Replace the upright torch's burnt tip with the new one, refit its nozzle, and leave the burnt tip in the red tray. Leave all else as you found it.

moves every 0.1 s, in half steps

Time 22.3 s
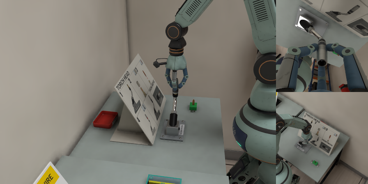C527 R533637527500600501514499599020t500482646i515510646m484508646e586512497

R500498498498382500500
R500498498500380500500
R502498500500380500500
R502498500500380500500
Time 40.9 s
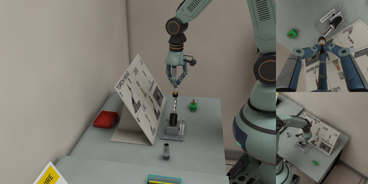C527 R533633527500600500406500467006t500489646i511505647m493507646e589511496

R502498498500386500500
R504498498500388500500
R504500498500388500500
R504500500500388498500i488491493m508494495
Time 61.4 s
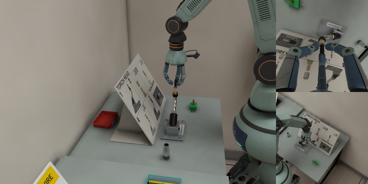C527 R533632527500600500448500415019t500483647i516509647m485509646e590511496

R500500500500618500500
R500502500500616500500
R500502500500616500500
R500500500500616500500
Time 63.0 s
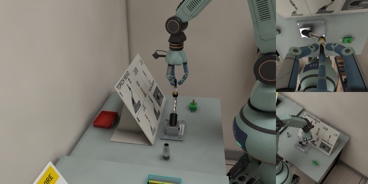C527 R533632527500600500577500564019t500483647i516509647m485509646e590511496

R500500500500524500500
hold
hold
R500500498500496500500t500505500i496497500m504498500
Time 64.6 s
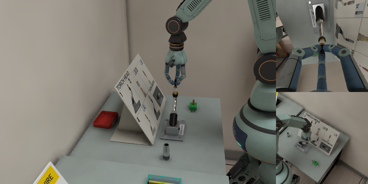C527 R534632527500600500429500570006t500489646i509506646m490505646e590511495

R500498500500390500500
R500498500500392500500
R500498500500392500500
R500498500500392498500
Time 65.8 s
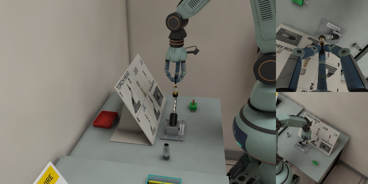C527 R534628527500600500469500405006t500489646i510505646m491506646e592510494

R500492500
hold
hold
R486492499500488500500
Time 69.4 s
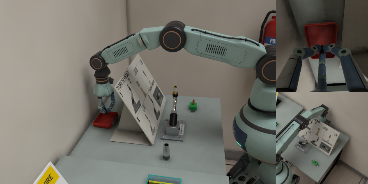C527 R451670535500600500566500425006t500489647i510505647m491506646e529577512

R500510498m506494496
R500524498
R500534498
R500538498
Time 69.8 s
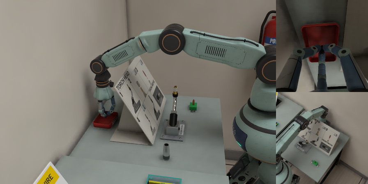C527 R451676535500600500566500425006t500489647i510505647m490505646e528580512

R500530498
R500518500
hold
hold
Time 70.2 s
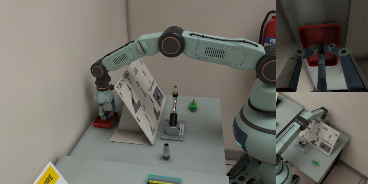C527 R451679535500600500566500425006t500489647i510505646m490505646e528583512

Rt500505498i494496497m505496497
Rt500502499i498499499m502499499
Rt500499500i501501500m499501500
Rt500497500i503502500m497501500
Rt500495500i504502500m496502500
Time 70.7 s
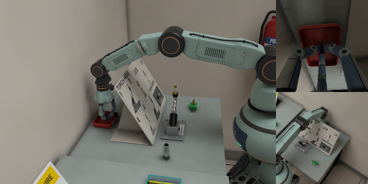C527 R451679535500600500566500425010t500487647i511506647m489506646e528582512

Rt500487500i511506500m489506500
R500500500t500490500i509505500m491505500
Ri506504500m494504500
hold
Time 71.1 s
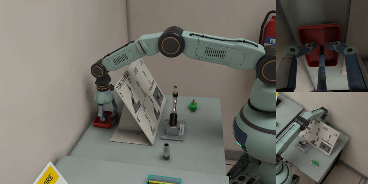C527 R451680535500600500566500425031t500476647i520511647m480511646e528583512

hold
R500496500
R500482500
R500460500
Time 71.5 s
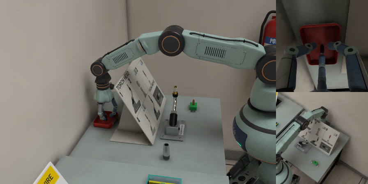C527 R451677535500600500566500425031t500476647i520512647m480512646e528581512

R500428500
R500398500
R502380502
R502372502
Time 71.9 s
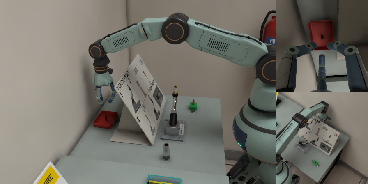C527 R451654535499600500566501425031t500476647i520512647m480512646e531569511

R502372502
R500370502
R504368504
R512372507
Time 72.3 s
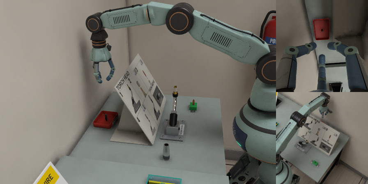C527 R452625536499600500566501425031t500476647i520512647m480512646e535560511

R535380512
R563398515
R597428521500510498500
R619458528500520498500
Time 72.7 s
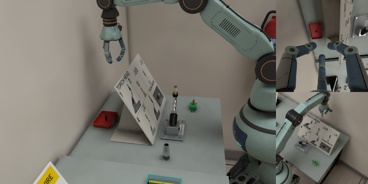C527 R468606540500600500562501421031t500476647i520512647m480512646e547541510

R627482530498526500500
R627498530500526498500
R625512532500526498500
R623524532500526498500
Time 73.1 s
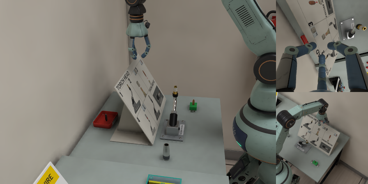C527 R496607546499600500545500411031t500476647i520512647m480512646e568522507

R621538534500524498500
R617552534500524498500
R609568531500526498500
R603578529500526498500
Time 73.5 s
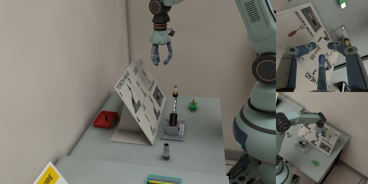C527 R521619553499600500527500404031t500476647i520512647m480512646e580515506

R599580525500526498500
R599578523502526498500
R599580523502524498500
R599584521500524498500
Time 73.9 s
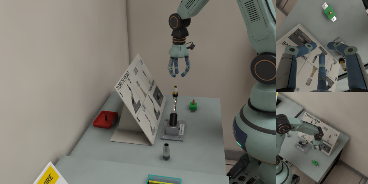C527 R543637558500600500509500400031t500476647i520512647m480512646e584515509

R595588521500526500500
R587592520502524500500
R569600515502514498500
R550602508
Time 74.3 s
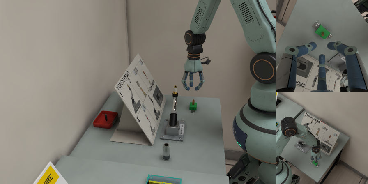C527 R560658561500600500495500400031t500476647i520512647m480512646e581519520

R526580505
R508548502
R500522500
hold
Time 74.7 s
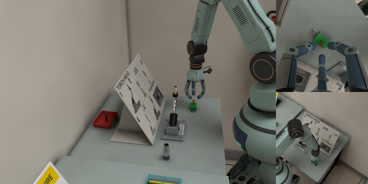C527 R562668562500600500495500400032t500476647i520512647m480512646e576526529

hold
R500500500
R500504500
R498518500
R496534500
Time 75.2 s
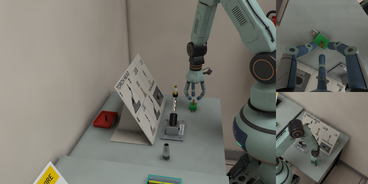C527 R562670562500600500495500400032t500476647i520512647m480512646e575527530

R498544502
R500540502
R500524500
hold
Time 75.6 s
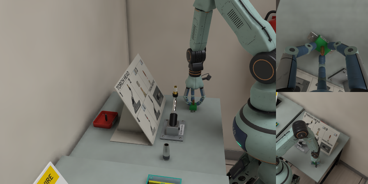C527 R561677562500600500495500400032t500476647i520512647m480512646e571532535

R500500500
Rt500506500i496497500m504498500
hold
Rt500506500i495497500m504498500
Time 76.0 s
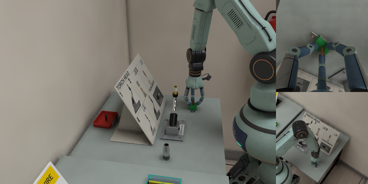C527 R561677562500600500495500400024t500481647i518510647m483510646e571532535

Rt500506500i495498500m504498500
Rt500506500i495498500m504498500
Rt500506500i495497500m504497500
Rt500506500i495497500m504497500
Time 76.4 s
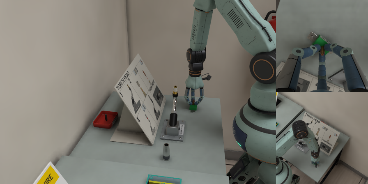C527 R561677562500600500495500400012t500488647i512507647m487508647e571532535

Rt500506500i495497500m504497500
Rt500502500i497498500m504498500
Rt500500499i500499499m505498500
Rt500505497i495497497m504498498
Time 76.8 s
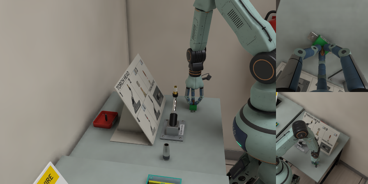C527 R561677562500600500495500400008t500489647i511506648m489506648e571532535

Rt500509496i490494495m507496496
Rt500508497i491495496m505497496
Ri492495496
hold
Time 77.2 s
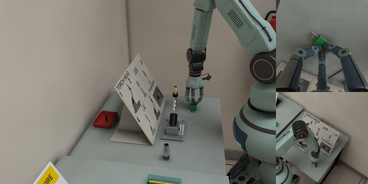C527 R561677562500600500495500400007t500491647i510506647m489506647e571532535

Rt500506497
hold
R500498500
R500484500500492500500
R498464498500482500500
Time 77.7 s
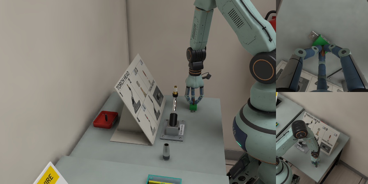C527 R561675562500600500499500400007t500491647i510507647m489506647e572531534

R496430496500472500500
R494400492500464500500
R485382479500460500500
R472374465498460500500i491494495m507496496
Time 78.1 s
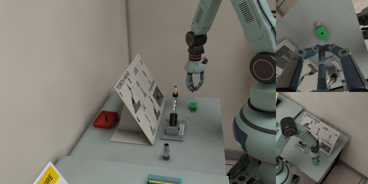C527 R559652559499600501526501403007t500491647i510507647m489506646e581519519

R458380448498460498500t500507497i491493495m508495496
R449394438498460498500i490493494m508495495
R438414423498460500500
R430432411498458500500
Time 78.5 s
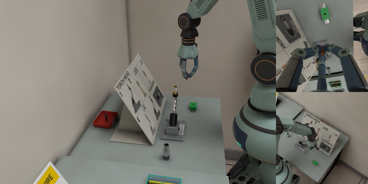C527 R547631544500600501554501416006t500491647i510506647m489506646e592510500

R428456407498458500500t500508496m508496496
R430474413498460500500
R447494435498468500500
R468508460496478502500
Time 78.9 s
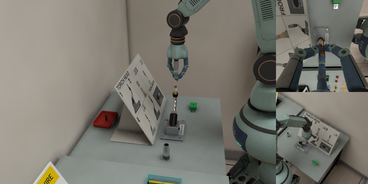C527 R534626528501600501574500433006t500491647i510506647m489506646e594509494

R485510481496488502500
Rt500506497i492494495m507496496
Ri493494496m506497497
R500500498
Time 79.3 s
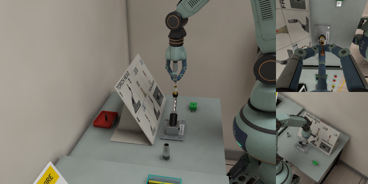C527 R533627527500600500576500435006t500491647i510506647m489506646e592510494

R500502498m507496497
R500512502t500507497i491493495m508496496
R500522504
R498522504
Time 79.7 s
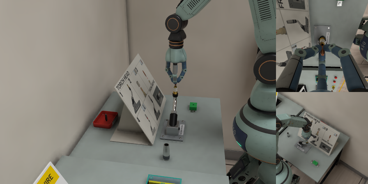C527 R533630527500600500576500435006t500491647i510506647m490506646e591510495

R500516502500504500500
R502508502500516500500
R500502500500534500500
R500502500500568500500t500508496i490493494m509495495
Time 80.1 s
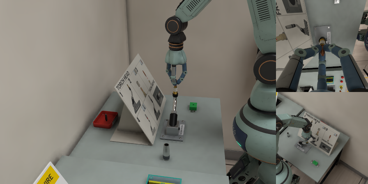C527 R533632527500600500562500422006t500491647i510506647m490506646e589511496

R502502500500602500500t500507497i491494495m508495496
R502502498500616500500t500507496i490493494
R502500498500616500500t500508496i489493494m509494495
R502500498500618500500t500510495i488492493m510494494
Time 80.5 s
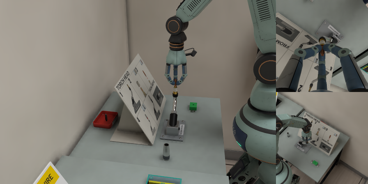C527 R534632527500600500481500402006t500491647i510505647m490506646e590511496

R502502498500616500500m511494494
R502502498500618500500
R500502496500618500500
R500502496498618500500
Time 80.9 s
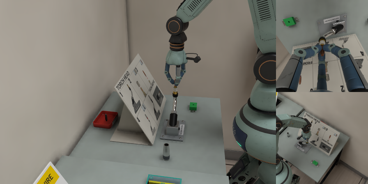C527 R534632527500600500412500452006t500491647i510505647m489505646e590510495

R500500498498616500500
R498502498500618500500
R498502498500618500500
R498502498500618500500
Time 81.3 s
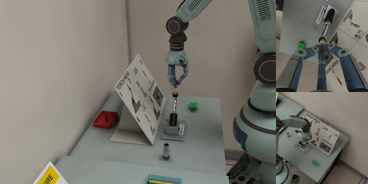C527 R534632527500600500408500539006t500491647i510505647m489506646e590511495

R498502500500616500500
R498502500500616500500
R498502500500618500500
R498502500500618500500
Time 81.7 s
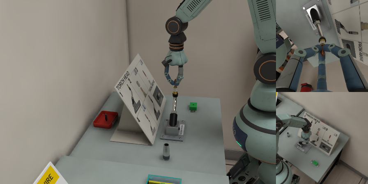C527 R534632526500600500471500596006t500491647i510505647m490506646e589511496

R498502500500616502500
R498502502500616502500
R500500502500618500500
R500500502500618500500
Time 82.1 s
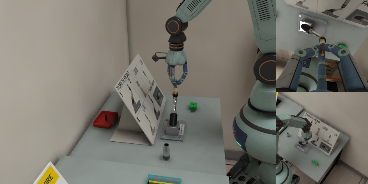C527 R533632526500600500556500583006t500491647i510505647m490506646e589511496

R500500502500618500500
R500500502500616500500i487494493m510494494
R502502500500618500500
R502502500500616500500
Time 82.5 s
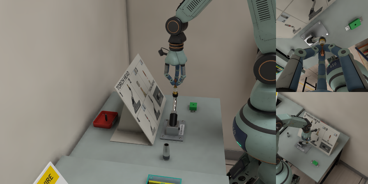C527 R533632527500600500600500509006t500491647i510505647m490505646e589511496

R502500500500608500500
R502500498500568500500
R502500498500524500500
hold
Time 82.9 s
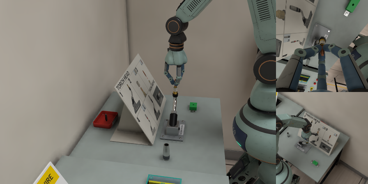C527 R533632527499600500595501468006t500491647i510505647m490505646e590511496

hold
R502502498500494498500t500508496i491495495m508496496
R500502498500480498500t500503499i497498499m503498499
R502500498500440500500t500499500i501501500m499501500
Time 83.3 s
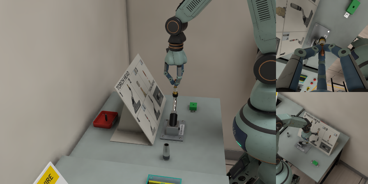C527 R533632527500600500598500480007t500490648i511506648m489505647e589511496

R502502498500400500500t500497500i503501500m497502500
R502502500500384500500t500495500i504502500m496503500
R500500500500380500500t500492499i505503499m494504500
R500500500500380500500t500494499i503502499m498502500
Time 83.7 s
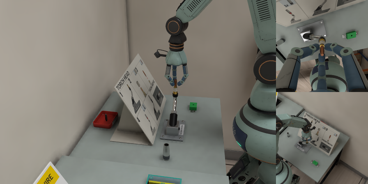C527 R533632527500600500579500561018t500483647i515508647m485508646e589511496

R500500500500382500500t500497499
R500500500500382500500
R500498500500380500500t500501500
R500498500500382500500
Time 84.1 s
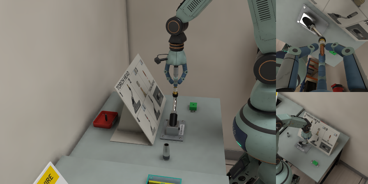C527 R533632527500600500501500600020t500482647i515509646m485509646e590511496

R500500502500382498500i499500500
R500500500500380498500
R500500500500380500500
R500500500500380500500
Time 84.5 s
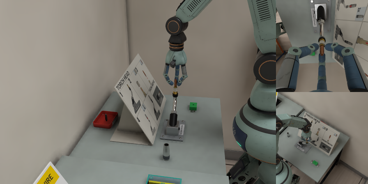C527 R534632527500600500422500563019t500482647i515509646m485509646e590511496

R500500500500382500500
R500500500500382500500
R500500500500382500500
R500500500500380500500
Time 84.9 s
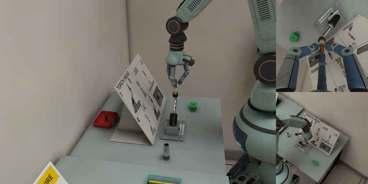C527 R534632527500600500402500479019t500482647i515509646m485509646e590511496

R500500500500380498500
R500500500500382498500
R500500500500380500500
R500500500500382500500
